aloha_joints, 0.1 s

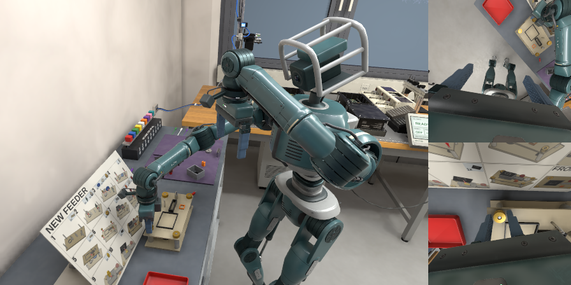R joints 71 1 -69 38 -118 88 52, 603 -65 85, 0 0 -100, -31 -95 0, 31. L joints 118 27 -77 89 -63 115 -109, 403 104 477, 0 0 -100, 0 -100 0, 110. Torso joints 454. Base. Camera 721 656 824, -39 -79 -48, -91 41 5
[2.067, 0.469, -1.336, 1.546, -1.097, 2.008, -1.903, 1.00, 1.240, 0.026, -1.196, 0.671, -2.051, 1.528, 0.907, 0.29, 0.454, 0.000, 0.000, 0.000]

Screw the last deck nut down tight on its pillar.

[2.066, 0.470, -1.336, 1.547, -1.097, 2.008, -1.902, 1.00, 1.242, 0.028, -1.203, 0.674, -2.044, 1.528, 0.840, 0.36, 0.454, 0.000, 0.000, 0.000]
